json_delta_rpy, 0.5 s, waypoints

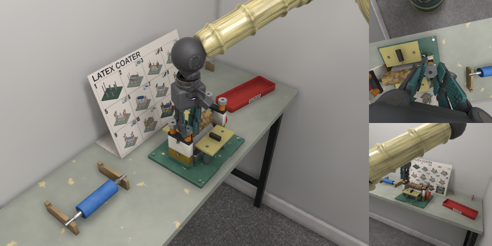R 693 -284 181, 0 0 -100, 69 73 0, 24. Base. Camera 432 396 792, 29 -72 -63, -93 -37 0

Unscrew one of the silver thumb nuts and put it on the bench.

{"arm": {"position": {"x": -1.0, "y": -0.1, "z": 1.7}, "rotation": {"roll": 0.2, "pitch": 0.5, "yaw": 59.9}, "grip": 0.00}}
